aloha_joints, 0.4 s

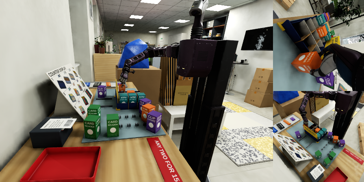R joints 85 74 -107 97 127 -39 -100, 473 -286 97, 41 0 -91, 1 100 0, 31, tips 13 10 105, 13 71 106, 5 37 61, -8 34 55, -18 33 50. Torso joints 754. Base. Camera 583 772 386, -21 -93 -30, -98 21 4
[1.475, 1.295, -1.872, 1.689, 2.221, -0.678, -1.752, 0.39, 0.013, 0.010, 0.105, 0.013, 0.071, 0.106, 0.005, 0.037, 0.061, -0.008, 0.034, 0.055, -0.018, 0.033, 0.050, 0.754, 0.000, 0.000, 0.000]

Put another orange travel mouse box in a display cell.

[1.489, 1.300, -1.869, 1.697, 2.210, -0.689, -1.733, 0.19, 0.014, 0.026, 0.103, 0.014, 0.055, 0.104, 0.005, 0.037, 0.057, -0.008, 0.034, 0.051, -0.017, 0.033, 0.046, 0.754, 0.000, 0.000, 0.000]
